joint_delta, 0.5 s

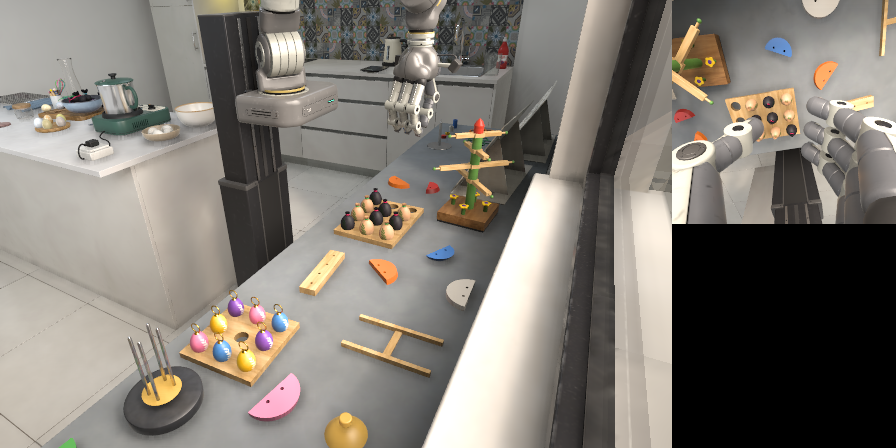R joints 32 13 29 121 -23 56 90, 489 -46 1166, 0 0 -100, -23 -97 0, 45, tips 0 -35 176, 30 33 178, 0 33 178, -30 34 178. Torso joints 922. Base. Camera 840 -1044 1451, -45 76 -48, 87 49 -3

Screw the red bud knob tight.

R394569559416432545477501t500500500i500500500m500500500r500500500 B500500500
